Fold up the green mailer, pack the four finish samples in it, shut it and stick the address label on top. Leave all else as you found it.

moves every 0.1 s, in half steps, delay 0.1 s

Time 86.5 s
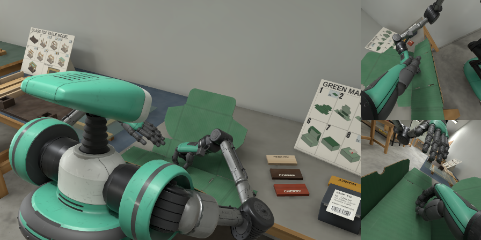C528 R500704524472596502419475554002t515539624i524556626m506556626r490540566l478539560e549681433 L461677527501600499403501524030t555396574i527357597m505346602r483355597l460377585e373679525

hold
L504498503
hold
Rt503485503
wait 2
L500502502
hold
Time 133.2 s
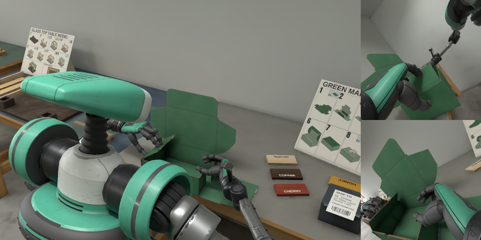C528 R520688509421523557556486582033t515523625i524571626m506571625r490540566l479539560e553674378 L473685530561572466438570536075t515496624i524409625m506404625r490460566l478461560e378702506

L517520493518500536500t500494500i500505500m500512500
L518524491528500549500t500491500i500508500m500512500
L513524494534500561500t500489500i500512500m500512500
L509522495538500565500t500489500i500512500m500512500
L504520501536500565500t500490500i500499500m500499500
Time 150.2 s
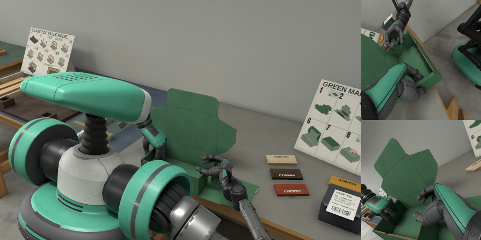C528 R520688508421523557555486582033t515523624i524571626m507571626r490540566l479539560e553674378 L473697531485599508415483549005t515463624i523443624m506442623r490456555l478458551e389683529

R494518501502500502500t492496500i500499500 L500498500t501491497
R494518499499500504500t498504500i500497500m499497499r500501499l500500499 L500498500t501492497
R494518499499500504500t500508499i500496499m500496499r500500497l500500497 Lt501493498m500501499
R496516499499500504500t499507499i500496499m499496499 Lr499500501
R496514501497500506500t497505499i500497499r500500497l501500497
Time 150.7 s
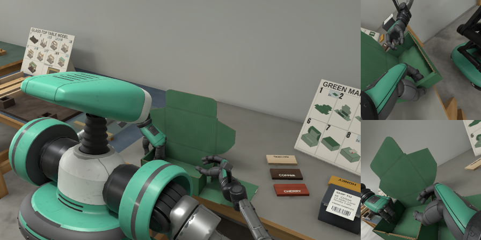C528 R520689508421523557556488582024t519528624i524567625m507567625r490540564l479539558e553674378 L473697530484599507415483549006t515463624i523442625m507442624r490456555l478458551e389682529

R498512502t496501500i500499500m499499500r500500497l501501498 Lt501493498r500501501
Rt496499500m499500500l500501498
Rt496498500i500501500m499501500r500501499 Lt501494498l500501501
Rt496498500l500500501 Lr500500501
Rt496498500i500501500r500501501
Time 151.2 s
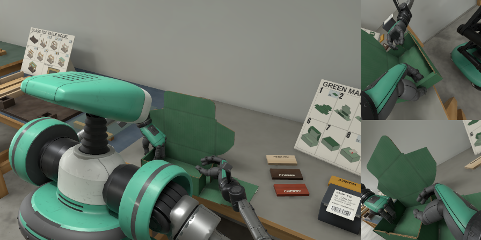C528 R519689508421523557556489582022t519529624i524567625m507566624r490541562l479540556e553673378 L473697530484599507415483549007t515463624i523441625m507441624r490457556l478459552e389682529

Rt496497501
Ri500501501m499501501r500500502l500500501 Ll501500500
Rl500499502 L502504500t501493498
R500512500500500502500 L500508500t501492498i499504499m499502499
Rm499501500r500500501 L500514500l500500499
L500520500r499500500
L500524502i500503499
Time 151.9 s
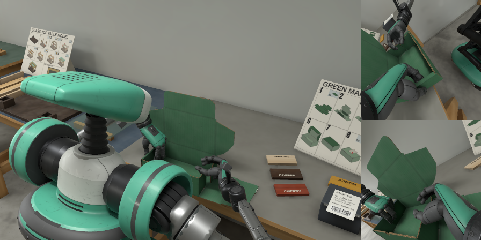C528 R519689508421523557556488582024t519529624i524568626m507567625r490540564l479539558e553674378 L473697530485599507415483549006t515463625i523443625m506442623r490457555l478459551e389683529

L500528502i500502499r500500501
Lt500490497m500500501
Li500501500
R499510504t496497500r500500501
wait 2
L495520503494498499500t500488496m500501499
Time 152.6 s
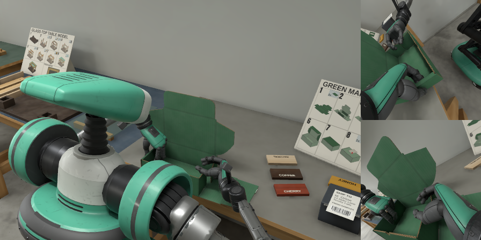C528 R519689508421523557556488582024t519529624i524568626m507568625r491540565l479539558e553674378 L473698530485598509415483549007t516465625i523443625m506442624r490457553l478459551e389683528

L495514503492498497500t501484495i499504499m500502499
Rt496497500l500500501 L495508503491498492500t501484494i499504498
Rt496496500i500501500m499501500r500500501 L495502505490498488500m500502499
Rt496495500i500502500m499502500 L495498505490498488500t501483494
R498510502497498504500 L495496505491498490500i500502499
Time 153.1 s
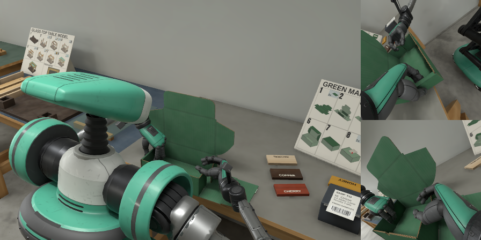C528 R519689508421523557556488582024t519528624i524568626m507567625r491540565l478539559e553673378 L473697530491599505414490550006t516465625i523444624m506444623r490456555l478459551e386684527

Rt495493501i500502500m499504501r499500501 L497498506493498493500
Rt494493501 Li500503499
Rt493493500m498504501 L499504504
Rt493494500 L500506502
Rt492494499m498503500 L500512502
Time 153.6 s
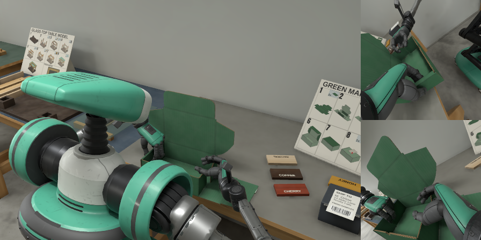C528 R519689508421523557556489582030t518525625i524570626m507570625r490540566l478539559e553673378 L473697530494600503414494550006t516464625i523443624m506443623r490456556l478459551e385684527

Rm498503500 L500520502
Rt492495499 L498526502
Rt492495500 L498530502
L497536504
Rr501500501 L497538504
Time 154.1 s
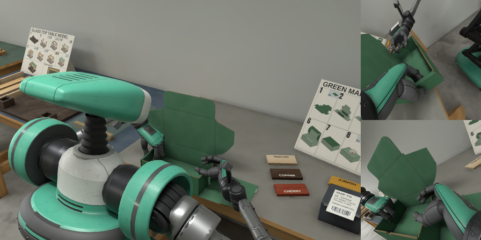C528 R519689508421523556555489583033t516523624i524570626m506571625r490540566l478539559e554673378 L473697530495600504414494550006t516465625i523444624m506444623r490456555l478459551e384684526

Rt492496500 L495538503
L495538503
hold
Rr500499500
Rt492497500
Rt491497500m499501501r499499500
Rt491498499
hold
Rm499500500r500500499 Lt501478492i499504499m500502499
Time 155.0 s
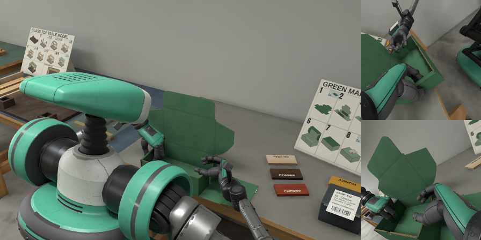C528 R519689507421523556555489583033t515523625i524570626m506572626r490539567l478539559e554672378 L474697530495600505414493551006t516466625i523445624m506444623r490457554l478459551e385684526

Rt491498499r500501499 Lt503466485i498510496m500508496r500501503l501500501
Lt504458477i497514493m499512493
Rm499499499 Lt505458477r500500502
Li498513494
hold
Ll500499500
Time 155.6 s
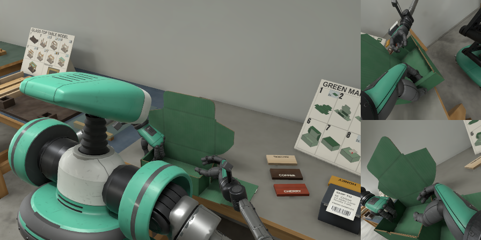C528 R519689507421523556555489583032t515523624i524570626m506570625r490540566l478539559e554672378 L474697530495600505414493551003t516465625i522447623m503447621r490457554l478459551e385684527

Rt491498499
Rr500500501
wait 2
Rt491497499 L495536503491496503500
L495538503493496507500
Rr501500500 L497538504496496510500
L497538504500496512500
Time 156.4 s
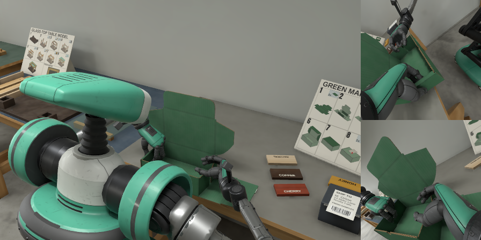C528 R519689507421523556555490583032t515524624i524570626m506570625r490540566l478539559e554672378 L473698530492599507414489550003t516465625i523447623m503447621r490457553l478458551e386684527

L498536502500496514500
L498536502499498516500
L500536502500498514500
Rr499500501 L497536504500498512500
L497534504498498510500
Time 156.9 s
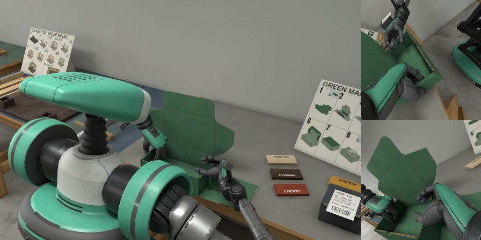C528 R519689507421523556555490583032t515523624i524570626m506570625r491540566l478539559e554672378 L473698530483598510415480549003t516464624i523447623m503446621r490457555l478458551e390683529

Rt492496500
Rm499501501
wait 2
Rm499500500
Lt504461480i498511495m502509497
Rr500501500 L495530503498500502500t503468485i498508497m502506499
Rt492498499m499499499 L495526503496500499500t502472488i498505498m502504499
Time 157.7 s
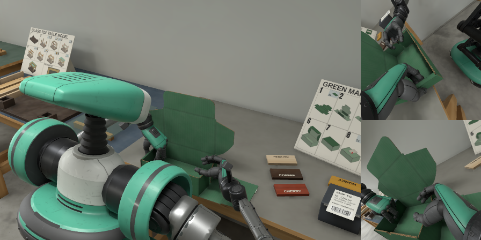C528 R519689507421523556555490583033t515522625i524570626m506571626r490540566l478539559e554672378 L473698530482598510415479549003t516465624i523446623m505446621r490456555l478458551e390683529

L495518505493500495500t502476491i499504499m501502500
L493512505489498490500t501478492i500503499m500501500
L493504507488498488500t501480493i500503499
Rt493498499 L493498507488498488500t501481493i499502499m500501500
L493496507490496486500t501482494m501500500
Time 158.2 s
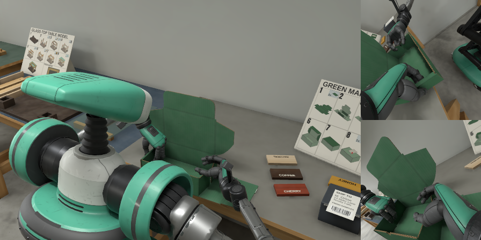C528 R519689507421523556556490583032t515522624i524570626m506570625r490541566l478539559e554672378 L473697530489599505415488551005t516465625i523445624m506445623r490456556l478458551e387684528

Rr500499500 L495494507492496488500t501483494m500501499
Rt493499500m499501501 L497496506t501485495
Lt501487496m499504498
Rm499502501 L499500504t501488496m500504498
hold
Rm499501500 L499500504496498497500
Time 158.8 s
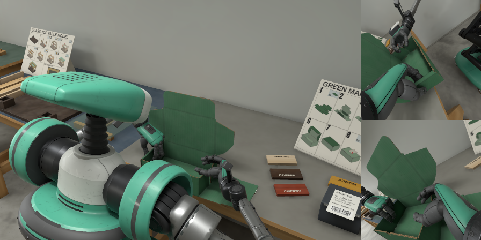C528 R519689508421523556556490583033t515522625i524570626m506571626r490540566l478539559e554672378 L473696530494600502414494550005t515463624i523443624m506443624r490456556l478458551e385684527

Rr500500501 L499500504495498495500t501487496i500506498
L497502504493498491500
Rt493500500 L497502506492498488500
L497502506490498484500
Rt493501499m499501499r500501500 L497504506489498484500
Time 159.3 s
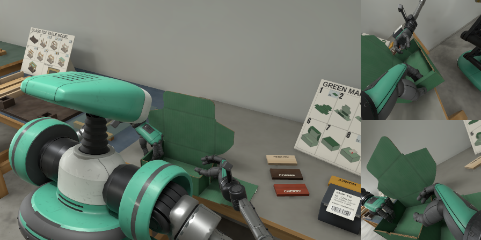C528 R519689508421523556556490583033t515522625i524570626m506571626r490540567l478539559e554672378 L473696530502600498413503550005t515464625i524444624m506443623r490456556l478458551e382685525

L497506506490498484500
L499514504491498490500t502485495
L499522504495498495500i499504499
L499530504
Rm499501501 L497536504t501483494i499502499m500501500
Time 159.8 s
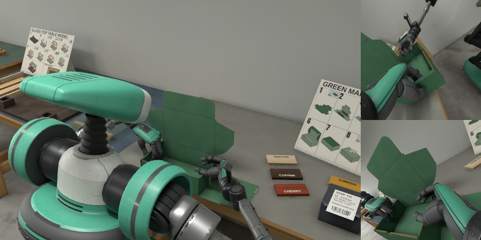C528 R519689507421523556555489583032t515524624i524570626m506571625r490541566l478539559e554672378 L473696530511599495414512550006t516465625i523444624m506444623r490456556l478458551e379687522

Rt493499499 L497540504497498508500
Rr500499500 L499540504498498512500
R501514506 L500542502499498516500
L500542502499498516500
Rt493497500m499499500 L500542502499498518500
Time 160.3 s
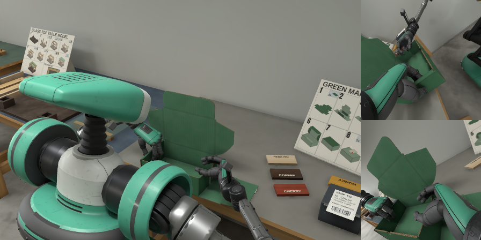C528 R519689507421523556555489583031t515525624i524570626m506571626r490540566l478539559e554672378 L473696531504600500414504550006t517464625i523444624m506444623r490456555l478458551e381686524

L500542502499498518500
Rt493497500 L500542502499498516500
Rr500500499 L500540502498498514500
L498540502
hold
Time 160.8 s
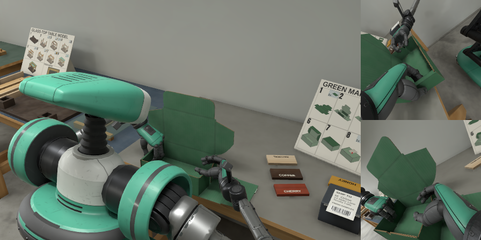C528 R519689507421523556555489583032t515524624i524570626m506571626r490540566l478539559e554672378 L473697531495600505413493550005t517464625i523444624m506444623r490457552l478458551e384684526

L498538502
Rt493497500
hold
Rt493498499r500500501
Rt493498499 Lt500485495
L498534502t500487496i500502500m499500500
Rm499500499 L498528502t499488496i500501500m500499500
L498518502492500501500t499489497
Ri500501500 L497508504t499490497
Rt493497499m499501500r500501500 L499502504492498499500i500501499
R499512504499500504500t493496499i500502499m499503500 L499498504t500491497
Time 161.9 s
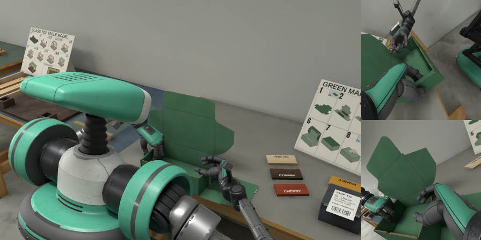C528 R519689508421523556555490583032t515523624i524571626m506570624r490540566l478539559e554672378 L473697531496600503414495550007t516463625i523442625m506442624r490457554l478458551e384685526

Ri500501500m499503501 L502498502t500492497
R500512502499500504500t493495500i500502500m499504501r499500501 L502500502t501493498l501501500
R500510502t493495500m499505501 Lr500501501
R500510502499498504500 L502502502498500500500
hold
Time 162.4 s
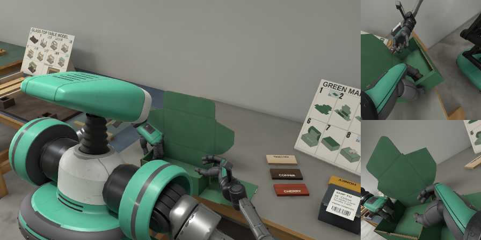C528 R519688508420523556555491583037t514520624i524573625m506572625r489540566l478539559e554671378 L473696531496600501413496549007t515463624i524441624m506441624r490457556l478459551e384684526

Rm499503501 Lr500500501l500500501
Rt495496500
Rr501500501
Rt496497500
Rm498502500
Rt497498499
hold
Rt497498499r500500499
Rt497498500m499501500
Rt497498500m499501499 L502504502
Lt502493498r500500501l501500500
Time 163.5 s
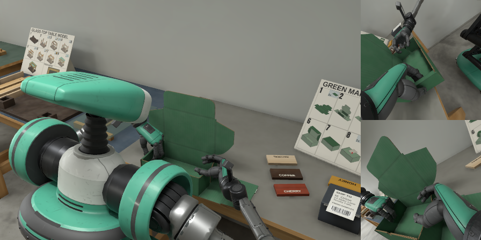C528 R519689508420523555555491583038t515520624i524573625m506573624r490540566l478539559e554672379 L473696531497600501413497549007t516463625i524441624m506441624r490457556l478459552e384684526

Rt498498500
hold
R500510500m499503501r499500500
R500510500497500504500
R500508500495500505500t497496500i500501500m499504501
R500508502495500505500
R500506502495500505500t498496500i500502500m498504500
R502506500495500505500t498497500i500501500
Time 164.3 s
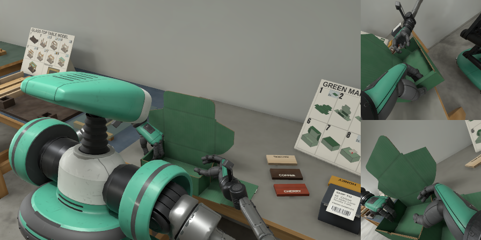C528 R519688508419523555555493583041t514518624i524574625m507575625r489540566l478539559e555670379 L473696531497600501413497549007t516463625i524441624m506441624r490457556l478459552e384684526

R502506500495500505500r501500501
Rt500499500
hold
Rt502501500
Rt502502500
hold
Rm497502501
R502508500t500498500i500503500m497505501r499500500
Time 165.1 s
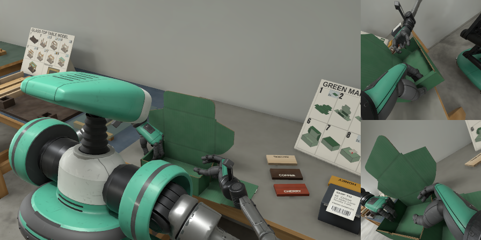C528 R519688508419523555555494583043t515518624i524575625m506576626r490540566l478539559e556669379 L473696531497600501413497549007t516463625i524441624m506441624r490457556l478459552e384684526

R500508500t500498500
R500508498497498504500t500495500i500506500m497509500
R499508496t500495500i500505500m497510499
R499506496497498504500i500504500m497509499
R499506496497496504500t500493500i500507500m496512499r500500499
R499506494t500496500i500504500m497509500 Lt503493498i499503500m500502499
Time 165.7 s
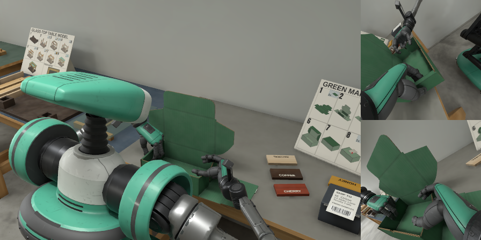C528 R518688507418523553553494585058t515511624i524583626m506586625r490540566l478539559e555670378 L473696531497600501413497549007t516463625i524441624m506441624r490457556l478459552e384684526

R499506494497498504500t500491500i500508500m497513499
R501508496497498504500t500496500i500503500m497507499
R501508496t500491500i500507500m497510499r501500500
Rt500492500
Rt500492500
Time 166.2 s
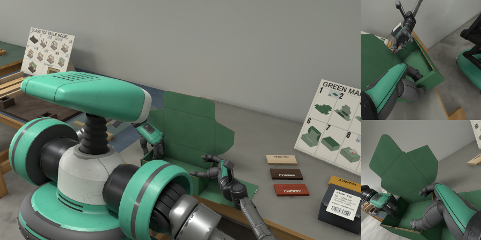C528 R517688506417522551551494586079t515501625i524593626m506597625r490540566l478539559e554670378 L473696531497600501413497550006t517463625i523442625m506441624r490457556l478459552e384684526

R502506500
Rt499499500m498502500
R502506500497500504500t499507500i500498500m500497500r499500499
Rt500510501i500497501m500495501r499500497l501500497
hold
Rt499506500i500498500m499496500r500500497 Lt502490496i500504498m499504498
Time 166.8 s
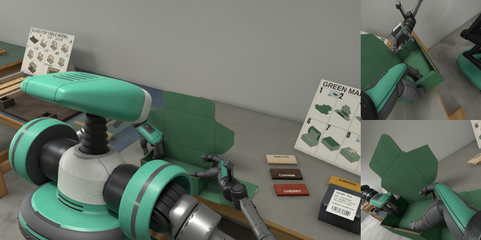C528 R517688506417522551551495586075t516503625i524592626m508595625r490540564l479539558e554670378 L473696531497600501413497550006t517463625i523442625m506442624r490457556l478459552e384684526

Rt499502500r500500497l501501498 L500506500t502488496i500505498
Rt499501500l500501498 L500512500498500500500t502487496m500505498l500500499
Rt499498500i500501500r500501497 L500518500496500499500m500504499r499500500
Rt499498500i500502500 L500524500496500499500
Rt499497500r500501500 L498530500496500499500i499504499
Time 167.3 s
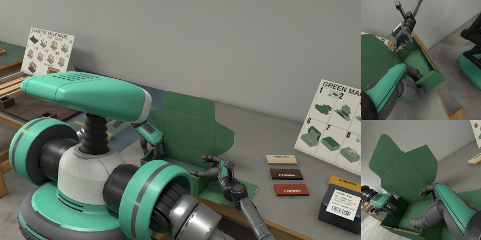C528 R517688506417522551551495586071t516506625i524591626m508593625r490541560l479540554e554670378 L473696531498600501413498550005t517463625i524443624m506443623r490456555l478459551e383685526

Ri500502500m498500501r500500501l500500501 L498534502496498499500t499486495m500501500
Rt499497499r500500502l500500502 L496536501494498499500t499485495
Rr500500502 L496538501
Rt499502500i500499500m499497500
Rt499502500r500500499l501500500
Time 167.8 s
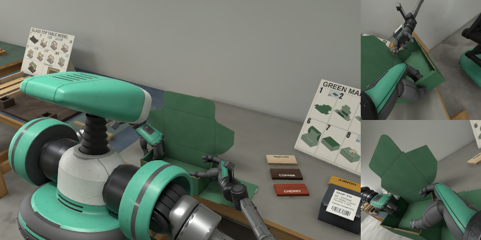C528 R517688505417522551551495586075t516503625i524593626m508594626r490541562l478540556e554670378 L473697531501600502413500550006t517465625i523445624m506444623r489457555l478459551e382685525

Rt499500500m498498500r500500499
Rm498499500
Rt499498500i500501500r500500501
Rt499498500l500500501
Rt499498500m498500500r500500502 Lt501476491i499506498m500505498
